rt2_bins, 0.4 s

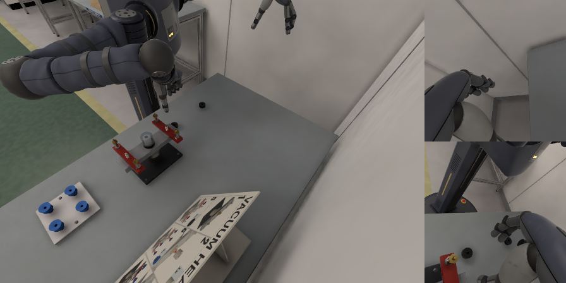R 241 -382 174, 1 0 -100, -33 94 -1, 62, tips 15 8 125, 24 86 126, 6 85 126, -10 40 66, -22 39 59. L 523 -84 313, 0 0 -100, -100 0 0, 96, tips 15 12 123, 21 -106 124, 4 -106 125, -13 -107 122, -28 -104 102. Base. Camera 487 -830 587, -12 61 -78, 97 23 3

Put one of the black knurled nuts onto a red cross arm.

0 123 143 128 128 128 178 90 128 128 128 128 128 128 128 128 128 128 128 128 128 128 128 128 128 128 128 128 128 0 128 128 128 128 128 128 128 128 128 128 128 128 128 128 128 128 128 128
